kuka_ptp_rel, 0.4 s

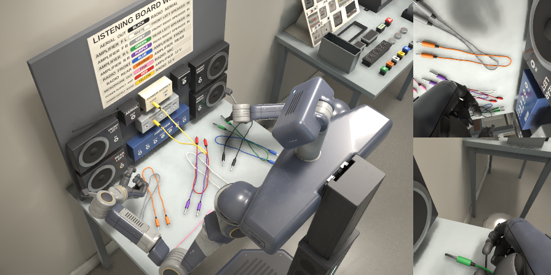R joints 54 56 -99 94 18 -91 153, 527 -292 79, 51 11 -85, -8 -98 -18, 13, tips 17 27 106, 18 66 108, 6 44 74, -10 40 66, -21 39 60. L joints 56 38 -41 79 84 -98 123, 521 218 213, 43 -90 6, 20 15 97, 12, tips 17 -28 106, 17 -67 108, 6 -43 74, -10 -40 66, -21 -40 59. Torso joints 571. Base. Camera -272 718 1571, 42 -45 -79, -71 -70 2

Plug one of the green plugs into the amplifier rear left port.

R: PTP_REL {A1 -2.56, A2 -3.84, A3 0.29, A4 -4.67, A5 -6.19, A6 -0.48, A7 -1.26}
L: PTP_REL {A1 2.63, A2 -1.13, A3 3.05, A4 -17.27, A5 8.26, A6 -6.20, A7 -11.67}
L: GRIP(11.8)
